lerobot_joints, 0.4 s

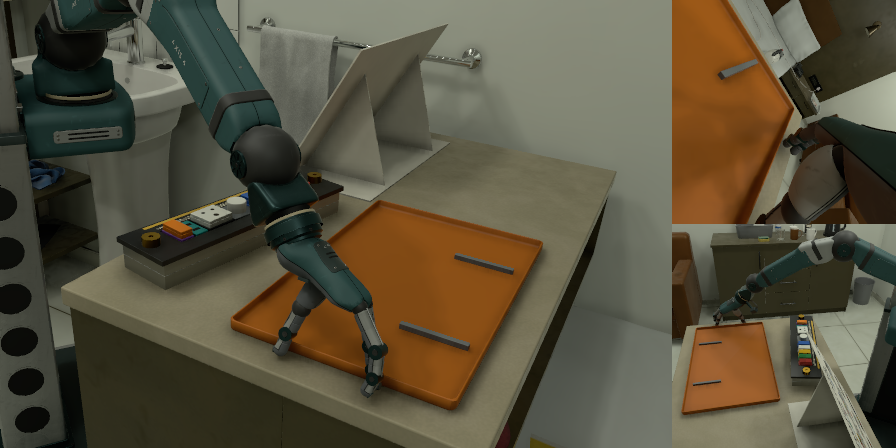R joints 79 60 64 14 -26, 198 -744 18, -24 -18 -95, 52 -85 3, 96, tips 15 -12 123, 24 106 124, 6 106 126. Torso joints 559. Base. Camera -97 -1274 475, 44 79 -43, 89 -46 6
{"j1.pos": 79.4, "j2.pos": 59.5, "j3.pos": 64.0, "j4.pos": 14.4, "j5.pos": -26.2, "grip.pos": 100, "thumb_x.pos": 14.9, "thumb_y.pos": -11.9, "thumb_z.pos": 122.9, "index_x.pos": 23.6, "index_y.pos": 105.9, "index_z.pos": 124.1, "middle_x.pos": 6.0, "middle_y.pos": 106.3, "middle_z.pos": 125.8, "t1.pos": 558.9, "forward.pos": 0.0, "left.pos": 0.0, "turn_left.pos": 0.0}

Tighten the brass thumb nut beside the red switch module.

{"j1.pos": 79.0, "j2.pos": 59.1, "j3.pos": 64.7, "j4.pos": 13.9, "j5.pos": -25.6, "grip.pos": 100, "thumb_x.pos": 14.9, "thumb_y.pos": -12.0, "thumb_z.pos": 122.9, "index_x.pos": 23.7, "index_y.pos": 106.0, "index_z.pos": 123.9, "middle_x.pos": 6.0, "middle_y.pos": 106.5, "middle_z.pos": 125.7, "t1.pos": 558.9, "forward.pos": 0.0, "left.pos": 0.0, "turn_left.pos": 0.0}
